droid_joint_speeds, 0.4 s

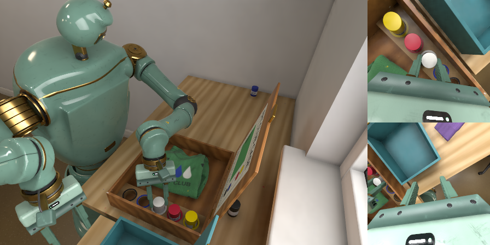R joints 142 78 -111 130 -123 110 28, 447 -345 163, 23 -5 -97, -22 -97 0, 55. L joints 82 -2 -70 90 87 -110 -111, 518 -130 55, 26 -29 -92, -74 -67 0, 33. Torso joints 183. Base. Camera 778 -419 672, -40 67 -63, 85 53 1

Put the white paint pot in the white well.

[0.00, 0.00, 0.00, -0.01, 0.00, 0.00, 0.00, 0.50, -0.03, -0.01, -0.01, -0.02, -0.04, 0.03, -0.03, 1.00, 0.000, 0.000, 0.000, 0.000]
